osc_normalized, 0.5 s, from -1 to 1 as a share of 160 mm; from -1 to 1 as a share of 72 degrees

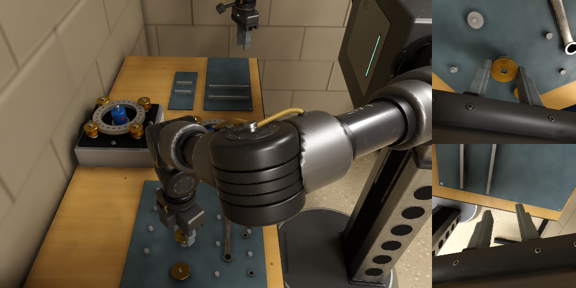R 410 -383 160, 0 0 -100, 50 -87 0, 36. L 514 327 43, 1 0 -100, -75 66 0, 39. Base. Camera 399 752 727, 7 -73 -68, -100 -10 0

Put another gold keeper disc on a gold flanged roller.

[0.000, 0.000, 0.000, 0.000, 0.000, 0.000, 0.35, -0.034, -0.154, 0.240, 0.000, 0.000, 0.000, 0.99, 0.000, 0.000, 0.000]
